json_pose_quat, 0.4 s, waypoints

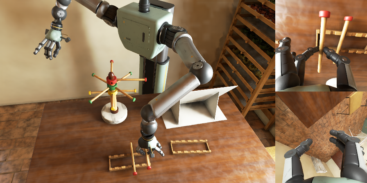R 537 -294 403, 50 0 -87, 82 32 47, 48, tips 0 -34 145, 23 32 146, 0 31 147, -23 102 129. L 550 384 69, 0 0 -100, 70 -71 0, 6, tips 0 13 144, 23 -86 141, 0 -10 146, -23 -83 143. Base. Camera 1044 662 1036, -60 -42 -68, -59 81 2
{"right": {"position": [0.537, -0.294, 0.403], "rotation": [0.207, 0.565, 0.784, 0.150], "gripper": 0.048, "thumb": [0.000, -0.034, 0.145], "index": [0.023, 0.032, 0.146], "middle": [0.000, 0.031, 0.147], "ring": [-0.023, 0.102, 0.129]}, "left": {"position": [0.550, 0.384, 0.069], "rotation": [0.000, 0.926, 0.379, 0.001], "gripper": 0.006, "thumb": [0.000, 0.013, 0.144], "index": [0.023, -0.086, 0.141], "middle": [0.000, -0.010, 0.146], "ring": [-0.023, -0.083, 0.143]}, "base": [0.000, 0.000, 0.000]}

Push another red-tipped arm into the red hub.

{"right": {"index": [0.023, 0.032, 0.147], "middle": [0.000, 0.032, 0.147]}, "left": {"position": [0.550, 0.384, 0.079], "rotation": [0.000, 0.925, 0.379, 0.000], "gripper": 0.000, "thumb": [0.000, 0.004, 0.140], "index": [0.023, -0.082, 0.143], "middle": [0.000, 0.005, 0.140], "ring": [-0.023, -0.080, 0.144]}}
